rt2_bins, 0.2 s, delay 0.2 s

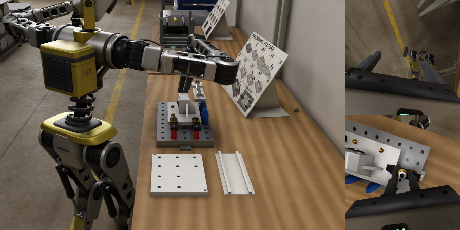R 307 -252 99, -25 13 -96, 44 90 0, 27. L 322 321 182, 0 0 -100, 0 -100 0, 110. Base. Camera -1047 -1031 690, 78 48 -41, 53 -85 2

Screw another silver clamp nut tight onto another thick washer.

0 128 129 129 126 108 189 192 128 128 128 128 128 128 0 128 128 128
